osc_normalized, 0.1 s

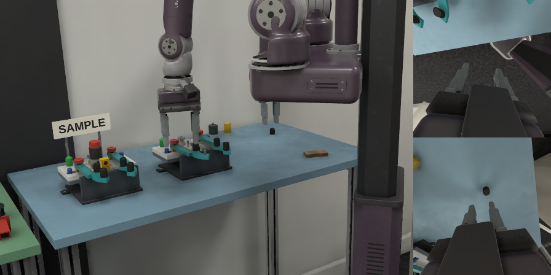R 244 -498 60, -1 -1 -100, -83 -56 1, 32. L 300 179 180, 1 0 -100, -87 -50 -1, 60. Base. Camera -185 1296 527, 34 -90 -27, -94 -34 -5

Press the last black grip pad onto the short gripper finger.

[-0.013, -0.043, -0.041, 0.002, 0.004, 0.015, 0.33, -0.002, 0.003, 0.000, 0.000, 0.000, 0.000, -0.27, 0.000, 0.000, 0.000]
